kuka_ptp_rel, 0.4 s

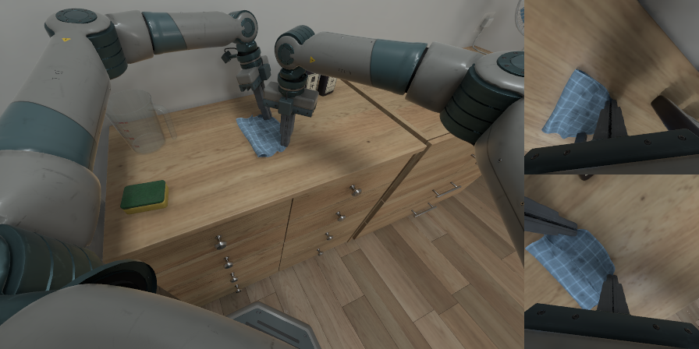R joints 96 -6 -96 71 -82 86 -103, 609 155 14, 0 0 -100, -1 -100 0, 0. L joints 99 41 -103 78 112 -74 -57, 708 254 16, 1 -30 -95, 100 0 1, 2. Torso joints 555. Camera 126 31 455, 59 24 -77, 38 -92 0

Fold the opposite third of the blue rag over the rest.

R: PTP_REL {A1 0.87, A2 0.36, A3 0.56, A4 0.73, A5 0.59, A6 0.67, A7 0.39}
R: GRIP(4.9)
L: PTP_REL {A1 0.02, A2 0.03, A3 0.00, A4 0.07, A5 -0.02, A6 0.01, A7 0.04}
L: GRIP(4.6)
